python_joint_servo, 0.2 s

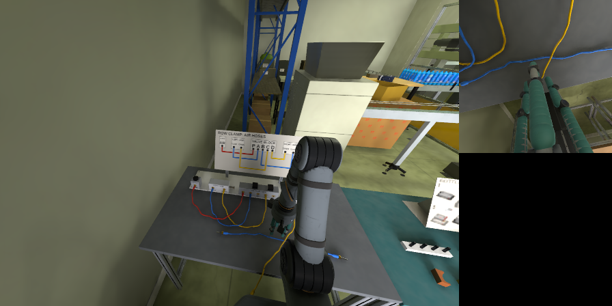R joints -5 4 26 143 -5 12 -29, 454 17 107, 1 -1 -100, 48 -88 1, 45. Torso joints 856. Base. Camera 26 183 856, 80 14 -58, 17 -99 0
arm.servo_j([-0.089, 0.067, 0.458, 2.499, -0.082, 0.204, -0.501])
arm.gripper.move(0.045)
torso.move(0.856)
base.move(0.000, 0.000, 0.000)

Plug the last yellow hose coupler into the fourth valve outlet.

arm.servo_j([-0.137, 0.113, 0.442, 2.549, -0.032, 0.179, -0.640])
